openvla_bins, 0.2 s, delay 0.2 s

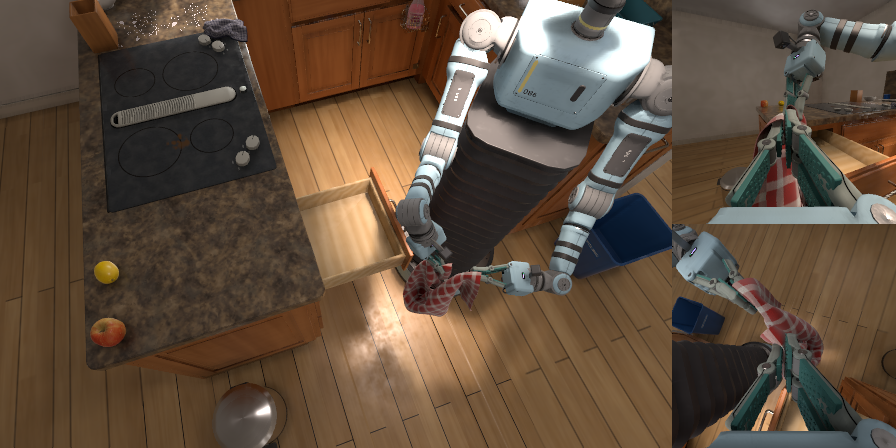R 278 109 994, 45 59 67, -76 65 -5, 2. L 375 135 985, -99 -11 -10, 6 -90 44, 2. Camera 1970, 0 -44 -90

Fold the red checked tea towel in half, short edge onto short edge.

122 130 132 133 116 129 0 120 127 133 128 132 121 0
